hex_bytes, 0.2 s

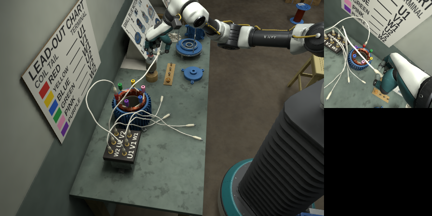R -15 599 767, 11 99 -6, -99 11 8, 1, tips 17 34 106, 19 56 108, 7 45 63, -10 43 56, -22 42 51. Base. Camera 911, 0 77 64, 100 0 0

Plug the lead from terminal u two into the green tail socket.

800800800800800800FEC800800800800800800800800800800800800800800800800800800
